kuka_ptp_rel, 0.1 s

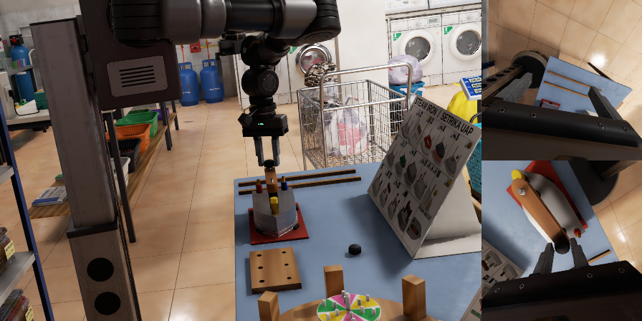R joints 84 -9 -112 108 -72 -11 148, 342 22 151, 0 -1 -100, -84 54 0, 32. L joints 124 65 -122 136 -80 9 67, 360 401 328, 0 0 -100, 100 -2 0, 110. Torso joints 877. Base. Camera 51 -1379 582, 15 95 -28, 97 -19 -12

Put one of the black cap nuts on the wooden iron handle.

R: PTP_REL {A1 0.00, A2 -0.09, A3 0.00, A4 -0.31, A5 0.04, A6 0.12, A7 -0.21}
R: GRIP(41.0)
L: PTP_REL {A1 -0.03, A2 0.03, A3 -0.02, A4 -0.10, A5 0.00, A6 -0.01, A7 -0.12}
